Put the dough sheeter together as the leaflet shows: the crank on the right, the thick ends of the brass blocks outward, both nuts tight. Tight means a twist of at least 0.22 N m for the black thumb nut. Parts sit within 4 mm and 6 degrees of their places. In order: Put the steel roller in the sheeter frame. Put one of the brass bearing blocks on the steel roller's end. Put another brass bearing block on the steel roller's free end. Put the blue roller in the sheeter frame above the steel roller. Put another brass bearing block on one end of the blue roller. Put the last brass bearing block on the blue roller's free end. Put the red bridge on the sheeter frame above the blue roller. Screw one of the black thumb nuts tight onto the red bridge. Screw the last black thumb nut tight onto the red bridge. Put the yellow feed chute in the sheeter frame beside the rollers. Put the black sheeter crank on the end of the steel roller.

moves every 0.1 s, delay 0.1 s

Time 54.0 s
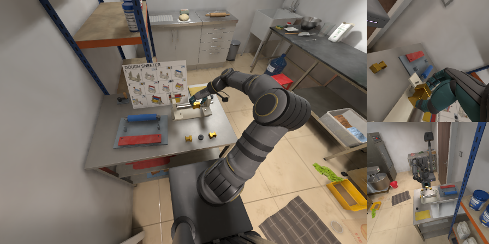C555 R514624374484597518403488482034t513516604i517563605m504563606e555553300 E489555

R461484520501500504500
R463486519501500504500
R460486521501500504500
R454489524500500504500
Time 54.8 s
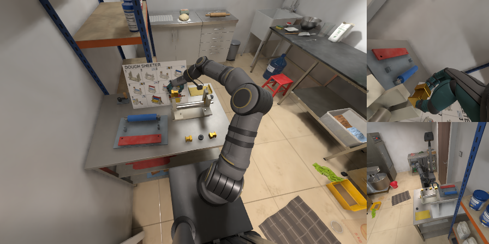C555 R485618389477596518404480482034t513516604i517563605m504563606e547561316 E489555

R498507502501500501500
hold
hold
hold
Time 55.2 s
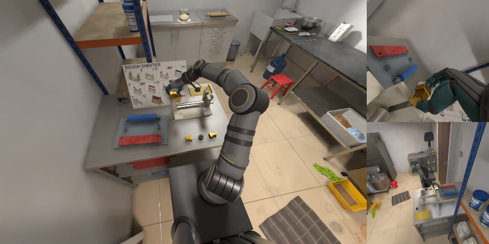C555 R483621390476595519404479482034t511516604i517563605m504564606e547564318 E489555

hold
hold
R501498499
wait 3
R501501501501501501500t504534487m500486495
R502503501502502501500
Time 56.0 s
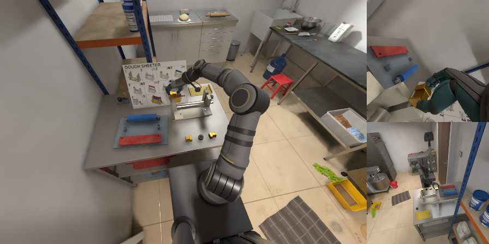C555 R483620390476595519404479482034t511516604i517563605m504564606e547563317 E489555

R502505501502502501500
R501505501
R500505500
R499504500
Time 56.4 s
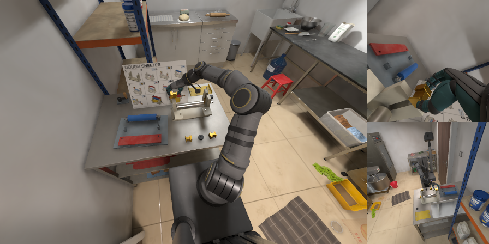C555 R484622390475595521404478483034t511516604i517563605m504564606e548563317 E489555

hold
R498500500
R497501499501500498500
R496502499501500495500t505534487
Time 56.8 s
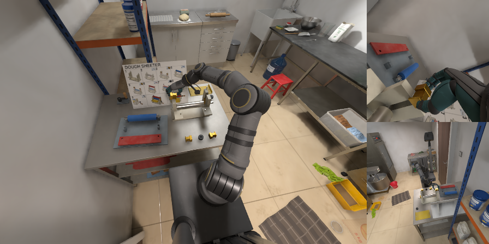C555 R483623390475595521404478483034t511516604i517563605m504564606e548564318 E489555

R496503499502500491500
R496504499502500488500
R496506499502500487500
R497506499502500488500
